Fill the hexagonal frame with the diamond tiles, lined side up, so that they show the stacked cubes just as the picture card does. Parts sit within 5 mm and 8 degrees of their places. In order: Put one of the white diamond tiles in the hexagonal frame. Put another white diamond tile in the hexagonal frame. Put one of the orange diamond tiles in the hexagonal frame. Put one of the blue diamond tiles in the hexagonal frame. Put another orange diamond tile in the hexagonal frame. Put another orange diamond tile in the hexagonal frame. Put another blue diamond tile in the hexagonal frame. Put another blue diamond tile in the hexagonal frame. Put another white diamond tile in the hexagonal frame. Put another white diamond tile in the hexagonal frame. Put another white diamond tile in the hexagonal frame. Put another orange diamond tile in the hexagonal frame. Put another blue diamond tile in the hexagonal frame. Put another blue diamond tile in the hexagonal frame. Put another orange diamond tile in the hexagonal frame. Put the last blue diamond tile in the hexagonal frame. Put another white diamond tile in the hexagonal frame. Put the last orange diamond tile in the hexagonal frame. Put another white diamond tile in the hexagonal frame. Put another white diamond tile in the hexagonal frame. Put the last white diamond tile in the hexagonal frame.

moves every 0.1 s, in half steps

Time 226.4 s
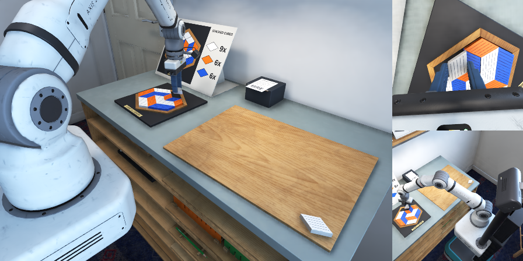C532 R483603484499600499467499405033e462488414

R493516506
R498512500
R500506500
hold
hold
R500500502
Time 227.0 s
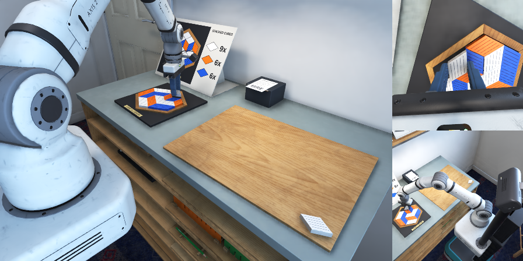C532 R482606485500600500467500406033e462490415

R501502504
R500506502
R500508500
R500510500
R500510500
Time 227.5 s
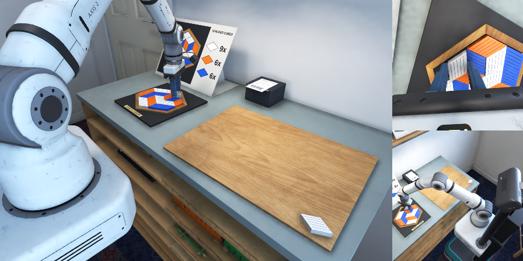C532 R482608486500600500467500406033e462491416

R500508498
R497506497
hold
R498502498
hold
